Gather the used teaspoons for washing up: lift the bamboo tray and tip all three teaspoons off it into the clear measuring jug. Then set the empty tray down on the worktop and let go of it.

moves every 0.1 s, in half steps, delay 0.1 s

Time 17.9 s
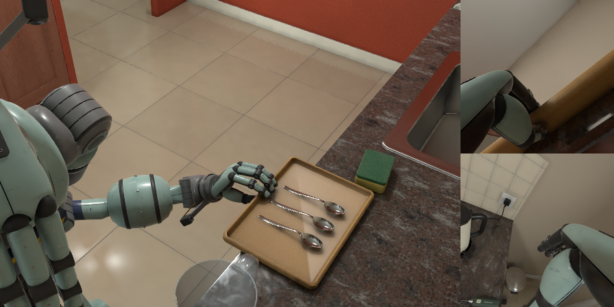C542 R462587313499600499555500416096t515488623i521606624m504606625r487607622e385565288 L522695432588502453499600501002t516461622i520444624m504443623r488440622e402717440

Li500516493
Lr501505498
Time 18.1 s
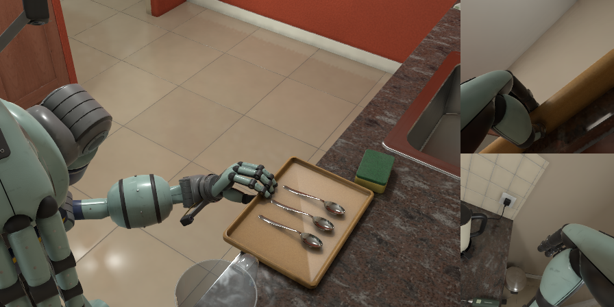C542 R462587313499600499555500416096t515488623i521606624m504606625r487607622e385565288 L522695432588502453498600501000t515460622i520445623m504445622r487441621e402717440

Lt504473486i499515494r501505498
hold
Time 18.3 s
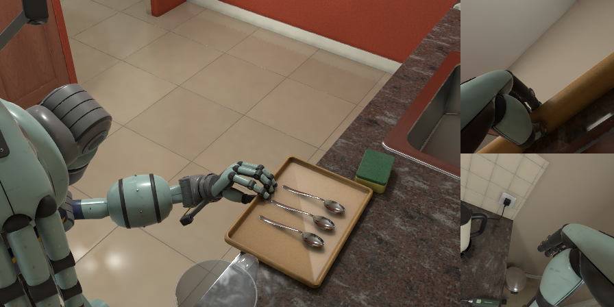C542 R462587313499600499555500416096t515488623i521606624m504606625r487607622e385565288 L522695432588502453498600501000t516460622i523445623m504445622r488442621e402717440

hold
L498486502500502500500e510498521
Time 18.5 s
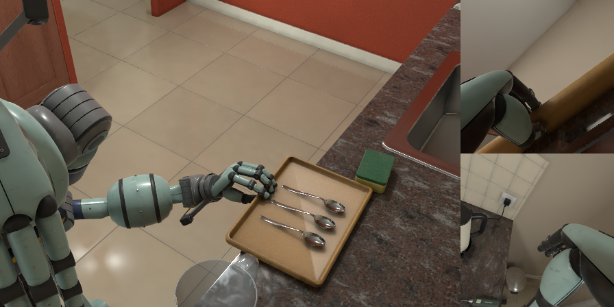C542 R462587313499600499555500416096t515488623i521606624m504606625r487607622e385565288 L522695432588502453498600501000t516460622i523445624m504445622r488442621e402717441

L498472502500504500500e510492543
L498452504500504498500e514492543
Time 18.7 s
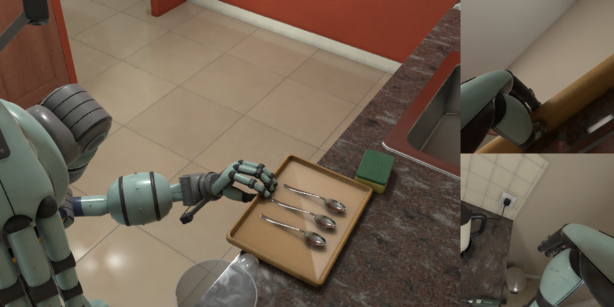C542 R462587313499600499555500416096t515488623i521606624m504606625r487607622e385565288 L522694432588503452498600502000t516460622i523445624m504445622r488442621e401717442

L498434506500504498500e520500524
L501414508502506498500e526502526
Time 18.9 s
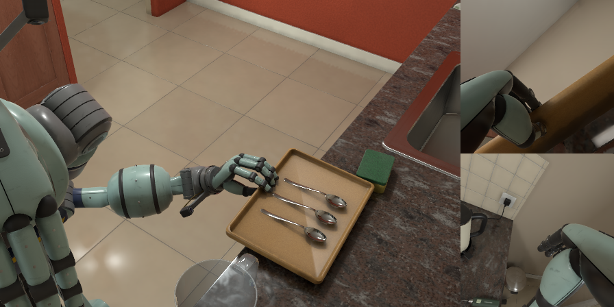C542 R462587313499600499555500416096t515488623i521606624m504606625r487607622e385565288 L522688432587503451498600502000t516460622i523445624m504445622r488442621e401715447

L500402506504506496500i497516492e537504531
L502396506504506496500e544498545
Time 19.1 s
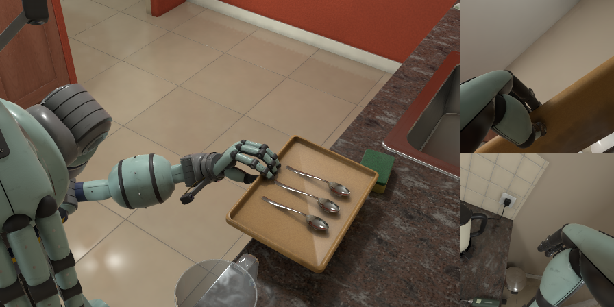C542 R462587313499600499555500416096t515488623i521606624m504606625r487607622e385565288 L523679433586504449498600504000t516460622i522444624m504445622r488442621e402714450

L505394508503506494500e553494554
L507396509505508494500e565492559
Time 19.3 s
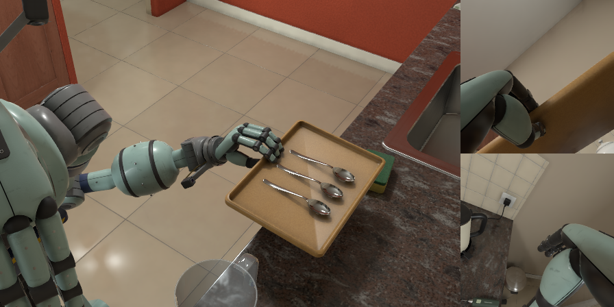C542 R462587313499600499555500416096t515488623i521606624m504606625r487607622e385565288 L523668433584504447499600506000t515460622i519444623m504445622r488443621e405714455

L507402509505510492500e573490560
L506418505507512491500e576492550
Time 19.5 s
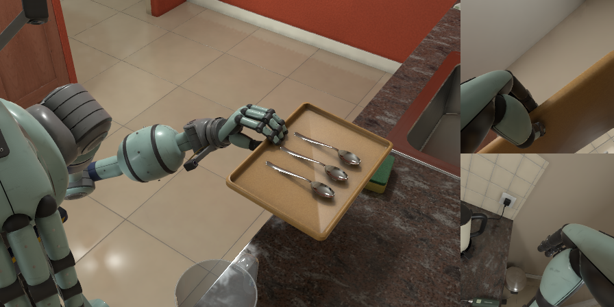C542 R462587313499600499555500416096t515488623i521606624m504606625r487607622e385565288 L524657434583504444501600509000t515460622i519444623m504445622r488443621e410712462

L504440500507514491500e575494536
L497452486509520489500e574498522
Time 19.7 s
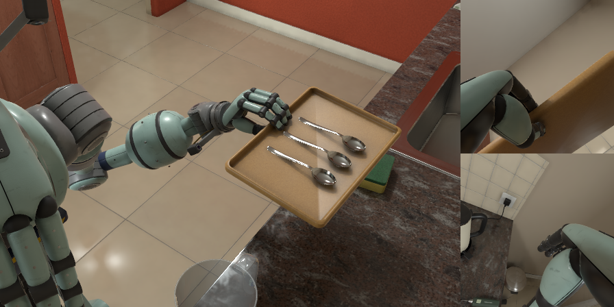C542 R462587313499600499555500416096t515488623i521606624m504606625r487607622e385565288 L525650433580504440504599512000t515459622i519444623m504445622r488443621e416710468

L487456469511528489500e579500514
L480458453513532489500e580494516
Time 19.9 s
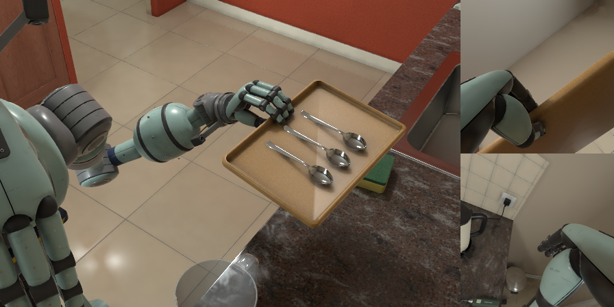C542 R462587313499600499555500416096t515488623i521606624m504606625r487607622e385565288 L525645431575504434508598516000t515459622i519444623m504445622r488443621e421710471

L480462447513532489500e576486524
L482466449511530487500i501516493m500505498r500503499
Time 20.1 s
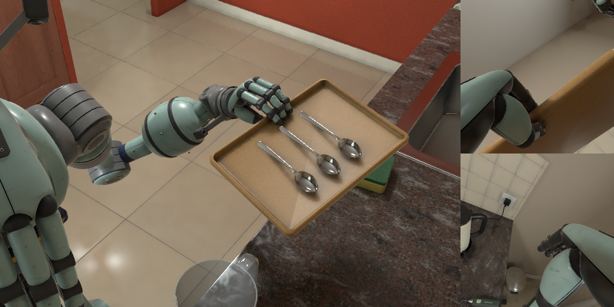C542 R462587313499600499555500416096t515488623i521606624m504606625r487607622e385565288 L522641425566506425514597520000t515459622i519444623m504445622r488443621e428709472

L484470453509528487500
L489476459507526489500
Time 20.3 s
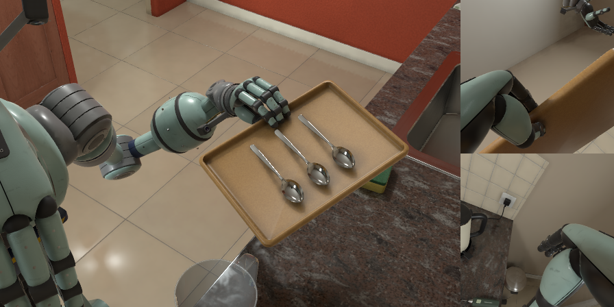C542 R462587313499600499555500416096t515488623i521606624m504606625r487607622e385565288 L520638419558507419520595522000t515459622i519444623m504445622r487443621e434707475

L491482461505524490500
L493484462503522488500
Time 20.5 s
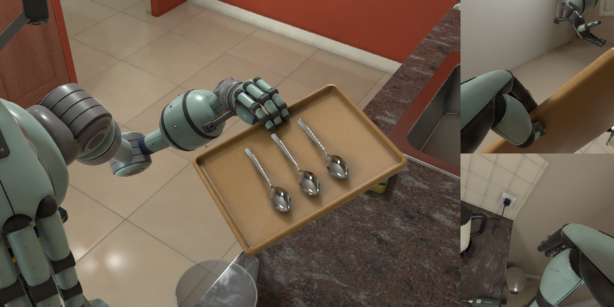C542 R462587313499600499555500416096t515488623i521606624m504606625r487607622e385565288 L519636414551508414526594523000t515459622i519444623m504445622r487443621e441706476

L491484463503522488500e573498480
L491484469503520490500e568498478
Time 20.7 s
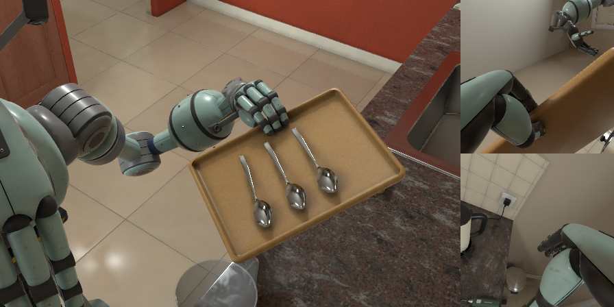C542 R462587313499600499555500416096t515488623i521606624m504606625r487607622e385565288 L519634410544507410532592523000t515459622i519444623m504445623r487443621e446705476

L492484473501516490500e559494485
L493484483501510490500e548490494
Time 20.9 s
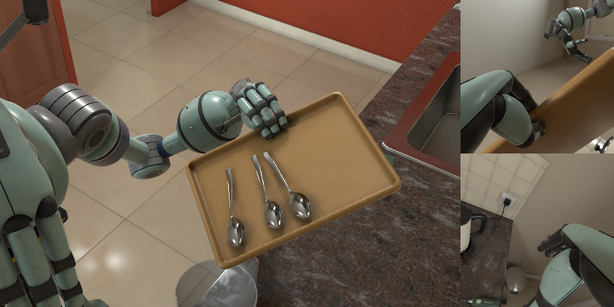C542 R462587313499600499555500416096t515488623i521606624m504606625r487607622e385565288 L518633406537507408536591522000t515459622i519445623m504445623r487442621e452705474

L491484491503504490500e538488497
L490482497503500488500
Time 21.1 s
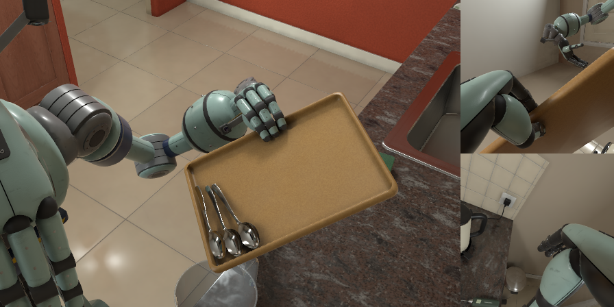C542 R462587313499600499555500416096t515488623i521606624m504606625r487607622e385565288 L517632404535508407540589522000t515459622i519445623m504445623r487442622e456704474

L488478499503500486500t505474487i501515494r501506498
L488478499503500484500
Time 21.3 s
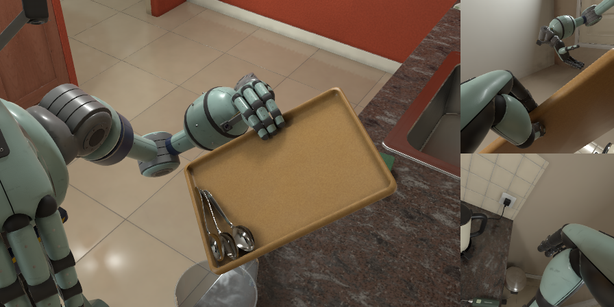C542 R462587313499600499555500416096t515488623i521606624m504606625r487607622e385565288 L516630404535508407545586524000t515459622i519445623m504445623r487442622e458703474

L488478499503498484500
L488478499503498486500
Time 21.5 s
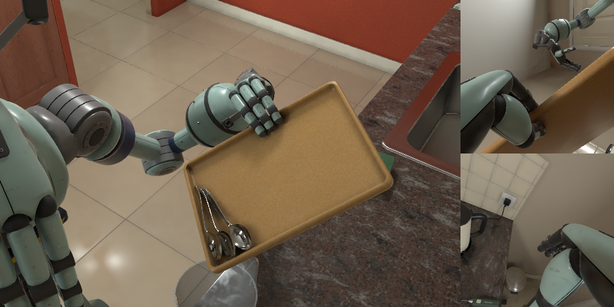C542 R462587313499600499555500416096t515488623i521606624m504606625r487607622e385565288 L515627403536507407551582526000t515460622i519445623m504445623r487442622e461702474

L486478499505498488500
L486480499505498490500
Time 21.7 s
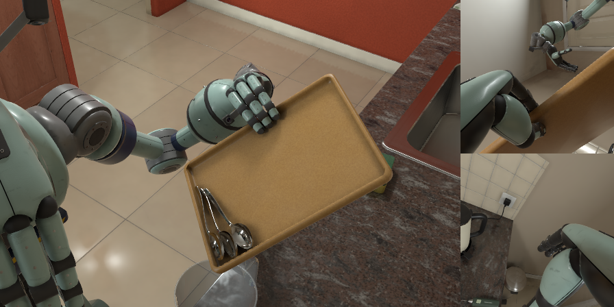C542 R462587313499600499555500416096t515488623i521606624m504606625r487607622e385565288 L514626403537508407553580528000t515460622i519445623m504445623r487442622e462701474

L488482499503498492500
L490482497506498496500
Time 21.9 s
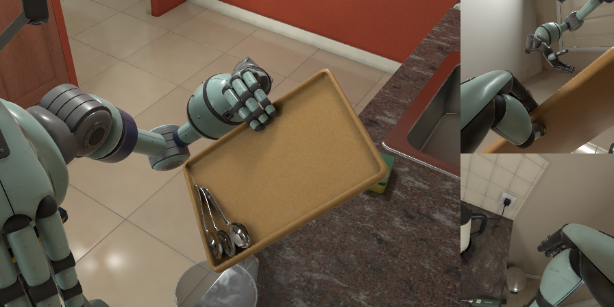C542 R462587313499600499555500416096t515488623i521606624m504606625r487607622e385565288 L513624402538509408556577530000t515460622i519445623m504445623r487442622e464699475

L492480495510496501500
L489472491516494505500
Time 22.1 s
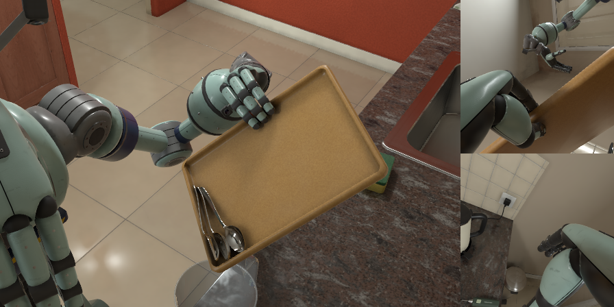C542 R462587313499600499555500416096t515488623i521606624m504606625r487607622e385565288 L513623402539512409557575534000t515460622i519445623m504445623r487442622e465698477

L487462487523490508500e529414560
L486456481525488510500
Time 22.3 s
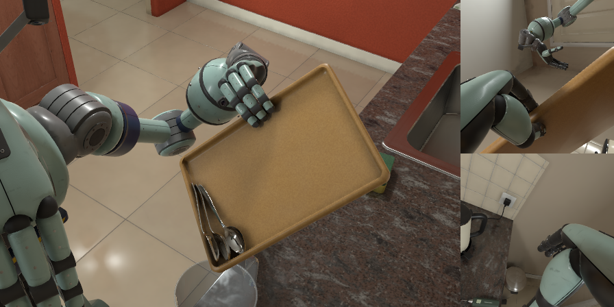C542 R462587313499600499555500416096t515488623i521606624m504606625r487607622e385565288 L512620400541520411554574541000t515460622i519445623m504445623r487442622e466693481

L488458477525488510500
L492464477525490512500
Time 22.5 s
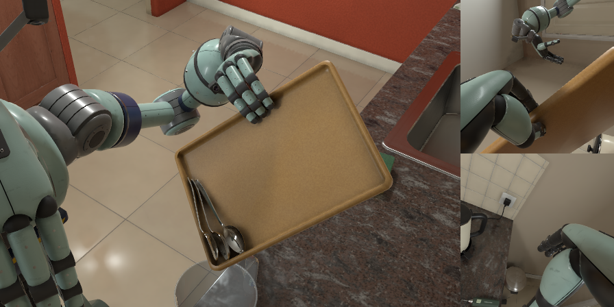C542 R461587313499600499555500416096t515488623i521606624m504606625r487607622e385565288 L511616398544531416549571551000t515460622i519445623m504445623r487442622e469683488

L496470476523490514500
L496472476521490512500
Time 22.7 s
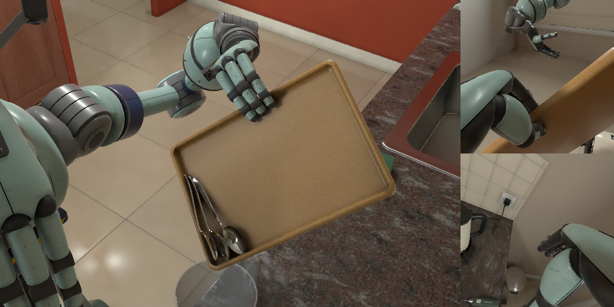C542 R462587313499600499555500416096t515488623i521606624m504606625r487607622e385565288 L511613396545541421543567560000t515460622i519445623m504445623r487442622e472673492

L496474478521490508500t504474487r501507497
L496476478519492507500
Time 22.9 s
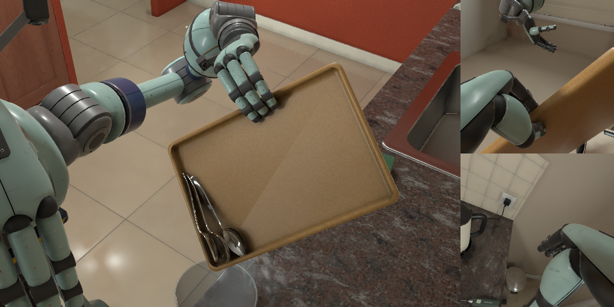C542 R462587313499600499555500416096t515488623i521606624m504606625r487607622e385565288 L511611393546550427538564567000t515460622i519445623m504445623r488442622e475664494

L494480478518494505500
L494482480516494503500
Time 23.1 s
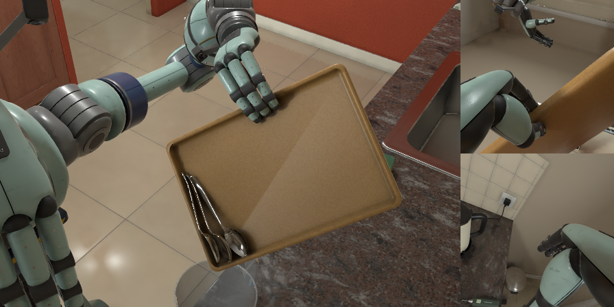C542 R462587313499600499555500416096t515488623i521606624m504606625r487607622e385565288 L511610391547556432535559573000t515460622i519445623m504445623r488443621e478656495

L495484482514494501500
L495488490508496501500
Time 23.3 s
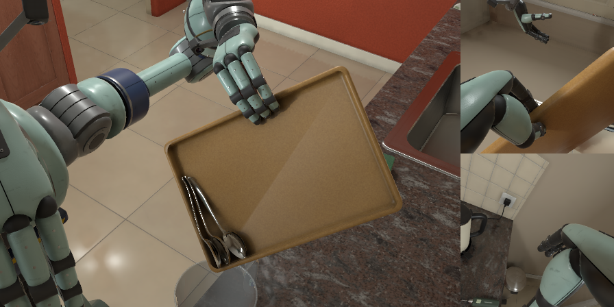C542 R462587313499600499555500416096t515488623i521606624m504606625r487607622e385565288 L511608389548561437532554577000t515460622i519445623m504445623r488443621e481649494

L496492498
hold
